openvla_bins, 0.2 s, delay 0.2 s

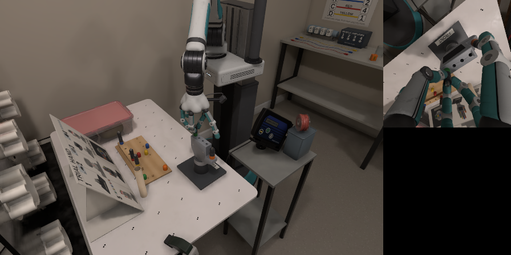R 14 0 889, 2 82 58, -80 36 -48, 10, tips 0 -13 145, 91 -29 145, 8 11 146, -8 10 146, -89 -29 145. Base. Camera 743, -3 -80 -60

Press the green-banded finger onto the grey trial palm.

128 127 127 128 128 128 13 128 128 128 128 128 128 127 129 129 128 128 128 128 128 128 128 128 128
